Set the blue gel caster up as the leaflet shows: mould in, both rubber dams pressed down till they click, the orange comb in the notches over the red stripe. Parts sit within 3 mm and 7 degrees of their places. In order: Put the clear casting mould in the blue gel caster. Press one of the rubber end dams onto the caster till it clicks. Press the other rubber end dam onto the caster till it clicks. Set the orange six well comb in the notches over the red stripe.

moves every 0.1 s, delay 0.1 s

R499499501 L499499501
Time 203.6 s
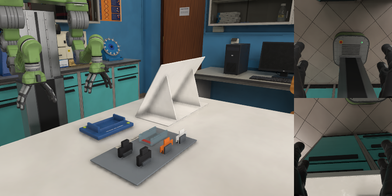C516 R369580495502600497567501575126t518426647i518574647m482574647r482426647e329542558 L433576566495600497432495427126t518574647i518426647m482426647r482574647e393538633

B501499503
B502496509
L500500500 B504492519
B506487529
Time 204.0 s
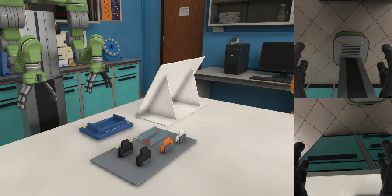C516 R371580495502600497565501576126t518426647i518574647m482574647r482426647e329541557 L434576567495600497433494426126t518574647i518426647m482426647r482574647e393538633

B508483538
R499501498 B510479546
B512476554
B513474561
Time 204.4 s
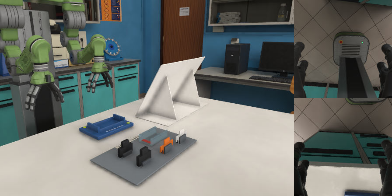C516 R382580491502600497556501583126t518426647i518574647m482574647r482426647e333541548 L437576570496600496443494418126t518574647i518426647m482426647r482574647e388538630

B515471568
B516469573
B517467577
B518466580
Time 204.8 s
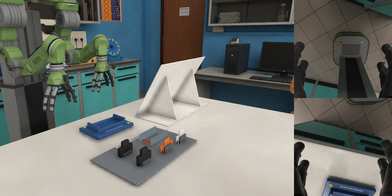C516 R406580487503600498535501594126t518426647i518574647m482574647r482426647e347541530 L441576577497600495464494407126t518574647i518426647m482426647r482574647e379538624

B519465581
B519464583
B519464582
B518465581
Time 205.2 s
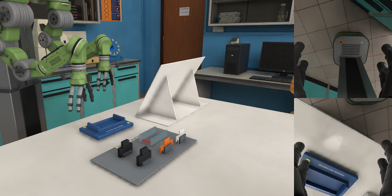C516 R429580489503600498514501599126t518426647i518574647m482574647r482426647e359541520 L443576584498600495484494401126t518574647i518426647m482426647r482574647e373538617

B518467578
B517469574
B515470569
B513473563
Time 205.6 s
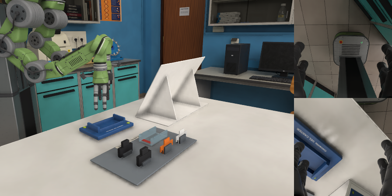C516 R451580496503600499491501600126t518426647i518574647m482574647r482426647e377541510 L444576591499600494507495400126t518574647i518426647m482426647r482574647e368538608

B512476556
B511479548
B509482540
B507486531
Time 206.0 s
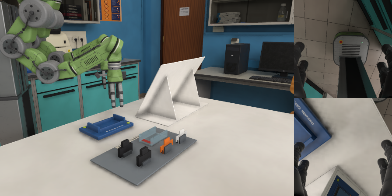C516 R466580503503600500475501597126t518426647i518574647m482574647r482426647e391541506 L443576597500600494523495403126t518574647i518426647m482426647r482574647e366538601

B504490522
B502495512
hold
hold
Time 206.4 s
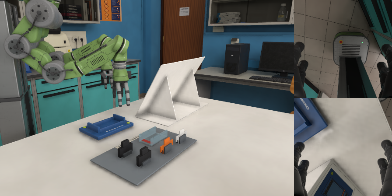C516 R471580507503600500470501595126t518426647i518574647m482574647r482426647e397541504 L443576598500600494528495404126t518574647i518426647m482426647r482574647e365538598

hold
hold
hold
hold
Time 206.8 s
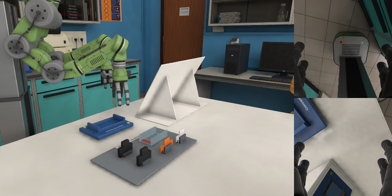C516 R471580507503600500470501595126t518426647i518574647m482574647r482426647e397542505 L443576599500600494528494404126t518574647i518426647m482426647r482574647e365538598

hold
hold
hold
R499497500 L499498500
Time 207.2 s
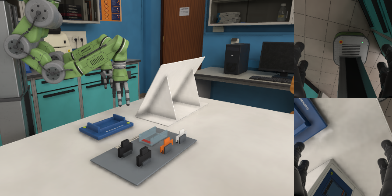C516 R471580507503600500470501595126t518426647i518574647m482574647r482426647e397542505 L443576599500600494528495404126t518574647i518426647m482426647r482574647e365538598

R499491500e500492500 L499491500e500492500
R499483500e500484500 L499483500e500484500
R499477500e500478500 L499477500e500478500
R498475499e500476500 L498475500e500476500
